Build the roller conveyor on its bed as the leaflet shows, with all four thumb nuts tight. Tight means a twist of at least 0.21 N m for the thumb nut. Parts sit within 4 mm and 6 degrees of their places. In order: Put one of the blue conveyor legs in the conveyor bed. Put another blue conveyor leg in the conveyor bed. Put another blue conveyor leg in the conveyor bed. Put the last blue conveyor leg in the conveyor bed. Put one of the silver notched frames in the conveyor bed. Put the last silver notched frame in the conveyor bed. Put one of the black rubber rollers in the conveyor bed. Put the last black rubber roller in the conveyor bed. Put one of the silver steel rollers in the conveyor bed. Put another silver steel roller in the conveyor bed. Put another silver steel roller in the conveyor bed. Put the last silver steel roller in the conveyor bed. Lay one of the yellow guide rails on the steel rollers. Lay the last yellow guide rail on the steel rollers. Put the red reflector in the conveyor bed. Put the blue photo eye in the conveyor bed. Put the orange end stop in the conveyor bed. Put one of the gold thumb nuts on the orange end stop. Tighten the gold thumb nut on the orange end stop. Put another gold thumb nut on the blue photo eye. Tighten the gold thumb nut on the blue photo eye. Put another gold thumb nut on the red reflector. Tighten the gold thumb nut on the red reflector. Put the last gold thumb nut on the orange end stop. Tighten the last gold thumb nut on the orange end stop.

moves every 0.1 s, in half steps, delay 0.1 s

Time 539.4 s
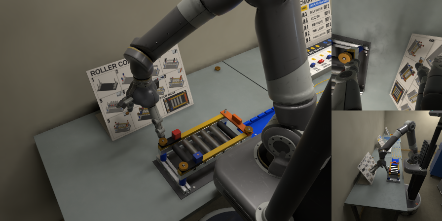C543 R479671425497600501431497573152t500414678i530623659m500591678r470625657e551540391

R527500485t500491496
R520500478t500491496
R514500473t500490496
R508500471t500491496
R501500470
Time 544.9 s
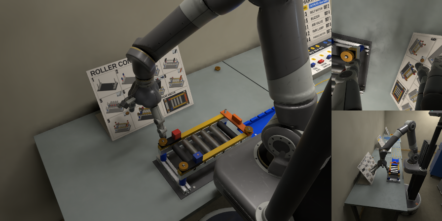C543 R482672424497600501431497572152t500414678i530623659m500591678r470625657e553539390

R517502472t500488495
R510500467t500487495
R503498464t500490495
R493498467
R487500475t500501500
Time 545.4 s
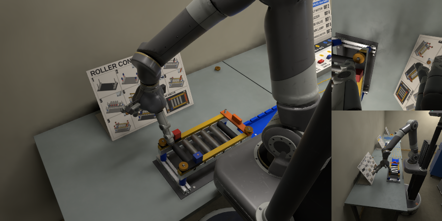C543 R483672417497600501430497572152t500401673i530623659m500591678r470625657e555538387

R484500482t500505502
R481500485t500506503
R476500491
R473502499t500504502
R474502507t500504502
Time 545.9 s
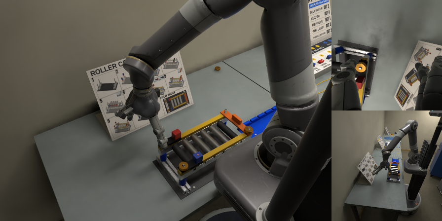C543 R478672413497600501431498572152t500404674i530623659m500591678r470625657e551539388

R476500514t500505503
R481500518t500505503
R486500525t500506503
R493502528
R499500527t500504501
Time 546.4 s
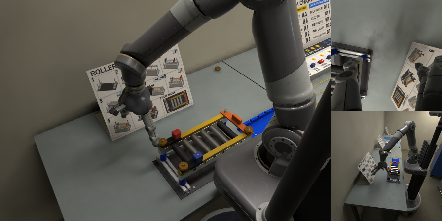C543 R472672418497600500432498573152t500409677i530623659m500591678r470625657e547541391

R507500526
R514502524t500501500
R519502518t500497499
R522500514t500496498
R524500509t500495498
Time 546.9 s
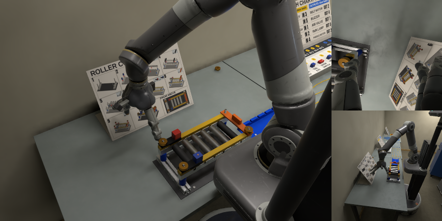C543 R476672424497600501431497573152t500412678i530623659m500591678r470625657e549541392

R526500503
R528500494t500493497
R530500485t500491496
R526500477t500490496
R518500471t500489495
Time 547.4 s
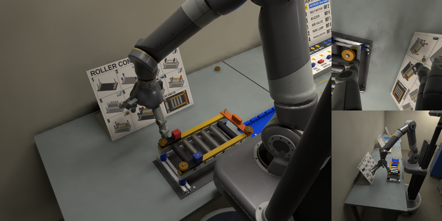C543 R483672424497600501430497572152t500412678i530623659m500591678r470625657e553539390

R509498466t500489495
R503498464t500491496
R498498463
R499500466t500501500
R500500480t500506502
